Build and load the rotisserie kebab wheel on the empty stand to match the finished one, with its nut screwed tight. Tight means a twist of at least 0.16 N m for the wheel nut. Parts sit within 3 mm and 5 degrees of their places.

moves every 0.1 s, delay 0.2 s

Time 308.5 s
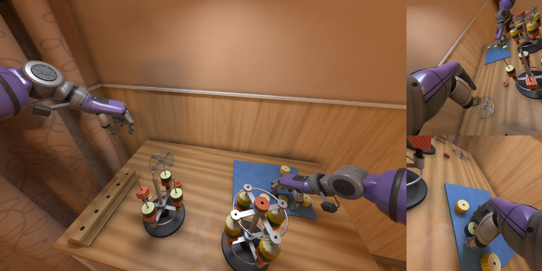C535 R574627328500600500441500580039t515519624i523574625m506574625r490540566e622546252 L436570352510599513408514464009t515471624i515435625m507457574r490460566e389522270

Rt500504500r500500501
Rt500504500i500496500m500495500r500500501
Rt500501500i500499500m501500500
Rt500503499i500499500m500498499r500500499
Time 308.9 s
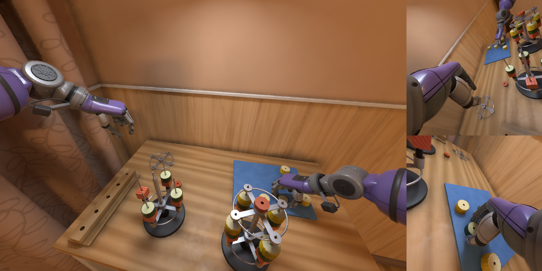C535 R574627328500600500441500580032t515523624i523571625m506570625r490540566e622546252 L436570352510599513408514464009t515471624i515435625m507457574r490460566e389522270

Rt500506499i500498500m500497499r500500497
Rt500504499
Rt500505499i500497499m500496499r500500497
Rr500500497
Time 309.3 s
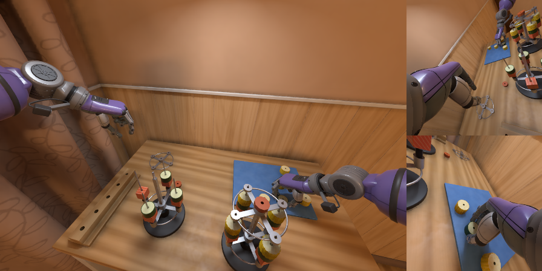C535 R574627328500600500441500580030t515524624i524570625m506570625r490540564e622546252 L436570352510599513408514464009t515471624i515435625m507457574r490460566e389522270

Rt501506499m500496499r500500497
Rr500500497
R500499500r500501497
R500495500
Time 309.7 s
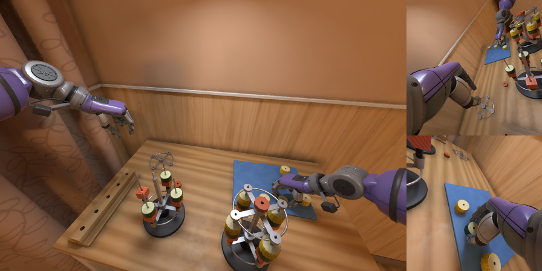C535 R574627328500600500441500580030t515524624i524569625m506569625r490540560e622546252 L436570352510599513408514464009t515471624i515435625m507457574r490460566e389522270

R499490500
R500484500t500507499m500496499r500501499
R501479500i500497500
R499474500r500501499
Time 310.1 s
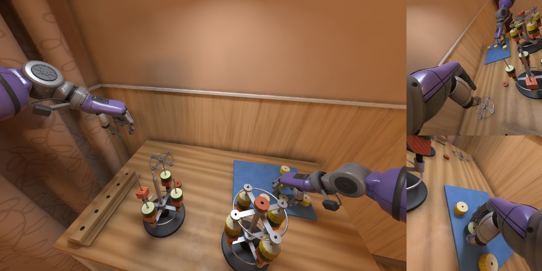C535 R574624328500600500441500580030t516524624i524569625m506569625r490541558e622546251 L436570352510599513408514464009t515471624i515435625m507457574r490460566e389522270

R497468501r500501499
R489464502500499500500t500507499r500501499
R480463503
R472469505500499500500t500508498i499497499r500500499e496493514
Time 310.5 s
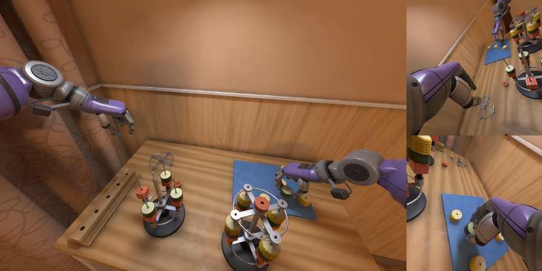C535 R572610328500600500440500580029t515524624i524569625m506569625r490543557e623542248 L436570352510599513408514464009t515471624i515435625m507457574r490460566e389522270

R466475507t500509498i499496499m500494498e494493521
R463478508499498500500
R462478508
R462477507500499500500t501509498
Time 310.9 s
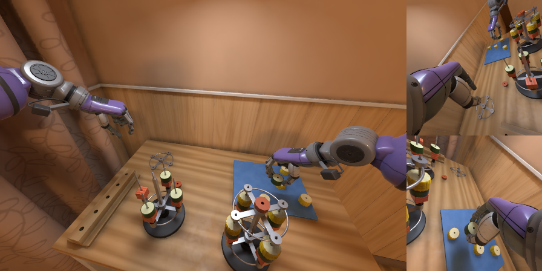C535 R560599330500600500439500579029t515525624i524569625m506569625r490543556e622539253 L435570352510599513408514464009t515471624i515435625m507457574r490460566e388522270

R461477506500499500500
R462478506500498500500
R463478507
R464478508500499501500e480489527
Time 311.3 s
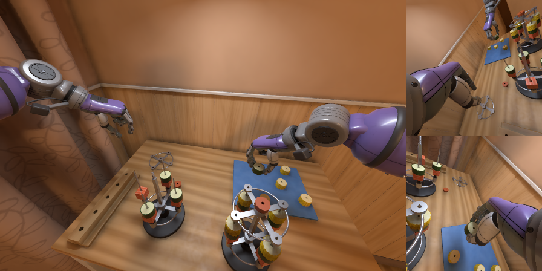C535 R541587334501600500437501578029t515525624i524569625m506569625r490543556e615536268 L435569352510599513408514464009t515471624i515435625m507457574r490460566e388522269

R463476509501498501500e478486526
R463477508
R462478505500499500500
R459482502500499500500
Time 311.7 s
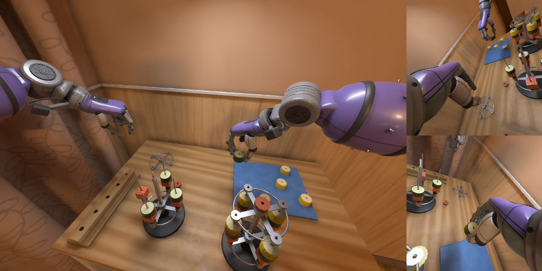C535 R525577337500600500435500576029t515525624i524569625m506569625r490543556e605531280 L435569352510599513408514464009t515471624i515435625m507457574r490460566e388522269

R457486498500498500500
R457490494
R458493492501499500500e471490518
R458496489501499500500e470490517
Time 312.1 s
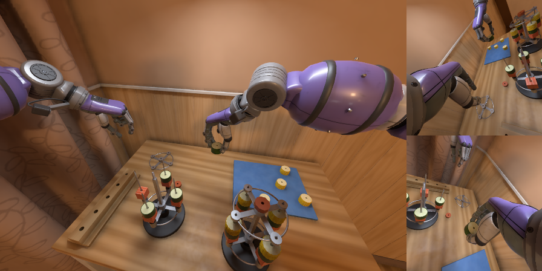C535 R507571337500600500434501575029t515525624i524569625m506569625r490543556e592528290 L435569352510599513408514464009t515471624i515435625m507457574r490460566e388522270

R457498486500498500500e468493516
R457499486e467496515
R457499487500498501500e466495513
R457500486
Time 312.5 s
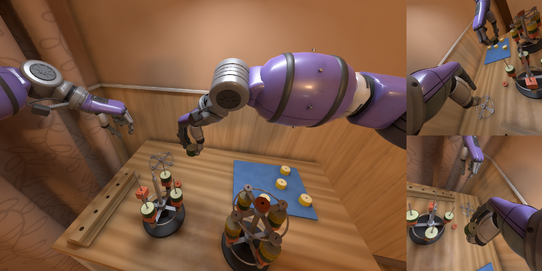C535 R488569331501600500432500574029t515525624i524569625m506569625r490543556e578524297 L435569352510599513408514464009t515471624i515435625m507457574r490460566e388522269

R458498486
R459498486500499500500
R463500488500498500500
R468504491
